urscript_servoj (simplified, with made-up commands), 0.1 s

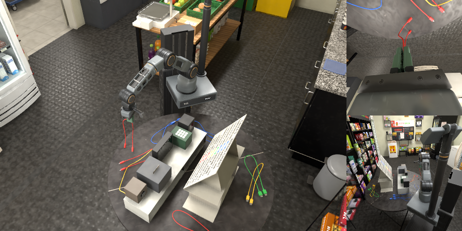R joints 60 41 71 0 69 72, 342 -480 279, 0 0 -100, 75 -66 0, 3. Torso joints 520. Base. Camera 1545 -642 1535, -66 24 -72, 33 94 1
servoj([1.0399, 0.7104, 1.2369, -0.0003, 1.1980, 1.2486])
rq_move(247)
set_torso([0.520])
set_base([0.000, 0.000, 0.0000])

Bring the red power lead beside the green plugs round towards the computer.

servoj([1.0588, 0.6662, 1.3778, 0.0136, 1.1014, 1.2236])
rq_move(254)
set_base([0.000, 0.000, -0.0003])
